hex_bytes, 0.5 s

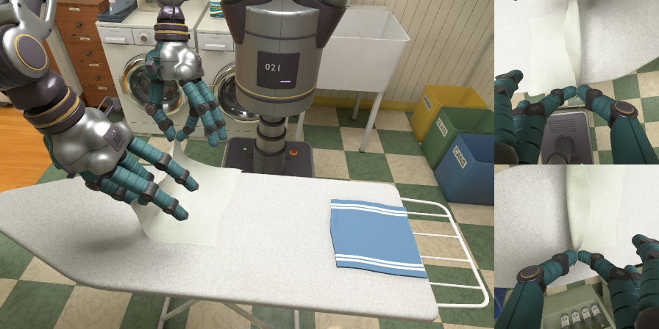R -242 534 442, 27 96 8, 95 -25 -21, 0, tips 0 -13 232, 37 125 232, 0 13 235, -37 124 232. L -188 534 676, -1 90 -43, -97 10 23, 0, tips 0 16 233, 37 -121 233, 0 -11 235, -37 -121 233. Camera 1534, 1 70 72, 100 -1 0

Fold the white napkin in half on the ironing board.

811A278BD8188197ECFFF8008008008008008008008008008008008007B15FE84C857800804FFF8008008008008008008008008008007F07FB
